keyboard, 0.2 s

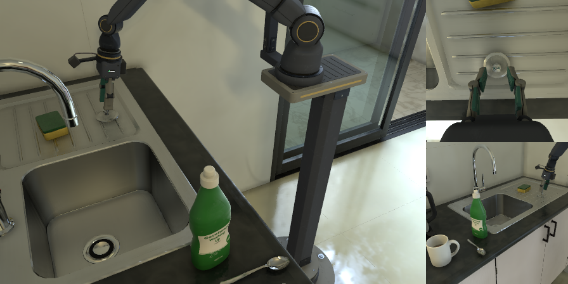R -318 573 982, -20 97 -10, -44 0 90, 42. Camera 1473, 0 59 80, 100 1 0

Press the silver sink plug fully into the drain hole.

> a3 f13 s2
